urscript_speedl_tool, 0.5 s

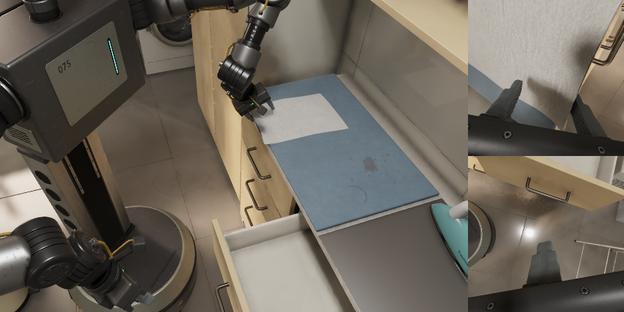R -181 773 314, 43 90 5, 68 -28 -68, 0. L 93 828 971, 41 85 34, -84 49 -22, 68. Camera 1715, 0 73 68, 100 0 0

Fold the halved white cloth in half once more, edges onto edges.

speedl(in_tool([0.000, 0.000, 0.000, 0.00, 0.00, 0.00]), a=5) # right
rq_move(254) # right
speedl(in_tool([-0.006, -0.017, -0.029, 0.01, 0.00, 0.00]), a=5) # left
rq_move(245) # left
